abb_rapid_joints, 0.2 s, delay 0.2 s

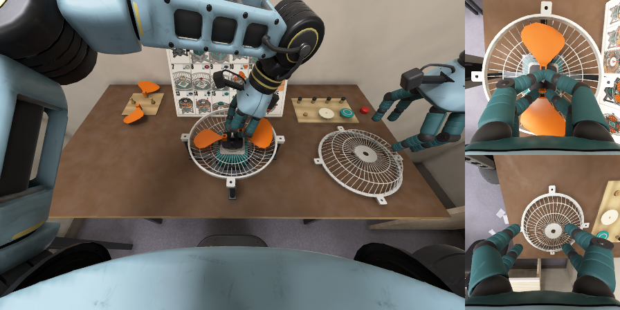R joints 123 84 -90 120 -70 115 -139, 345 -351 195, 0 0 -100, 100 -1 0, 65, tips 18 -41 131, 19 41 131, -19 41 131, -19 -42 131. L joints 125 -3 -108 83 -57 99 76, 398 -7 142, 0 38 -92, 100 1 0, 0, tips 19 7 127, 19 -3 127, -19 -11 130, -19 11 130. Torso joints 578. Base. Head 0 57. Camera 123 -3 444, 54 0 -84, 0 -100 0
T_ROB_R: MoveAbsJ [122.6,83.6,-90.5,119.8,-69.7,115.2,-139.0], vmax, fine, tool0;
T_ROB_R: g_MoveTo 65.2;
T_ROB_R: Set_thumb [18.3,-40.7,131.1];
T_ROB_R: Set_index [18.6,40.7,131.0];
T_ROB_R: Set_middle [-18.6,41.5,130.9];
T_ROB_R: Set_ring [-18.6,-41.7,130.7];
T_ROB_L: MoveAbsJ [124.8,-2.6,-108.4,82.8,-57.4,99.4,75.9], vmax, fine, tool0;
T_ROB_L: g_MoveTo 0.0;
T_ROB_L: Set_thumb [19.0,6.6,127.2];
T_ROB_L: Set_index [18.6,-2.6,126.6];
T_ROB_L: Set_middle [-18.6,-11.1,130.0];
T_ROB_L: Set_ring [-18.6,10.9,129.9];
Set_torso [578.0];
Set_base [0.0,0.0,0.0];
Set_head [0.1,57.3];

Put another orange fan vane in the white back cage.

T_ROB_R: MoveAbsJ [122.6,83.7,-90.5,119.8,-69.7,115.2,-139.0], vmax, fine, tool0;
T_ROB_R: g_MoveTo 65.1;
T_ROB_R: Set_thumb [18.3,-40.8,131.1];
T_ROB_R: Set_index [18.6,41.0,131.0];
T_ROB_R: Set_middle [-18.6,41.2,130.9];
T_ROB_R: Set_ring [-18.6,-41.3,130.7];
T_ROB_L: MoveAbsJ [124.5,-2.5,-108.5,83.0,-57.6,98.9,76.0], vmax, fine, tool0;
T_ROB_L: Set_thumb [18.2,-16.3,111.3];
T_ROB_L: Set_index [18.6,29.2,97.8];
T_ROB_L: Set_middle [-18.6,30.6,94.1];
T_ROB_L: Set_ring [-18.6,-30.2,94.9];
Set_base [0.2,0.1,0.0];
